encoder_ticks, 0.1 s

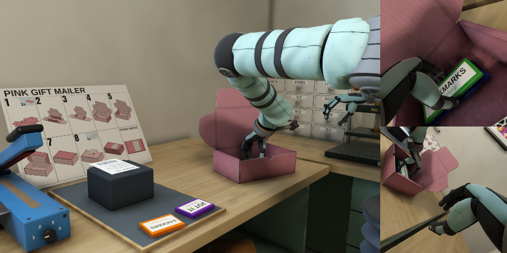R joints 97 94 -106 117 -19 3 102, 525 -250 960, 38 22 -90, 58 70 42, 36, tips 13 15 105, 18 63 106, 4 63 105. L joints 101 34 -104 87 72 -65 113, 592 35 835, 0 0 -100, -100 0 0, 39, tips 13 -12 104, 17 -64 105, 4 -65 105. Torso joints 208. Base. Camera -162 688 1118, 86 -48 -17, -49 -87 1
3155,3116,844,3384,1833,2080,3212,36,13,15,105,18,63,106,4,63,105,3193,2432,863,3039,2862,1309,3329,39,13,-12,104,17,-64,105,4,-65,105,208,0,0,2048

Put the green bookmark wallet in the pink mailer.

3155,3116,845,3384,1833,2080,3212,36,13,15,105,18,64,106,4,63,105,3193,2432,863,3039,2861,1309,3330,25,14,-33,100,17,-49,102,4,-58,103,208,0,0,2048
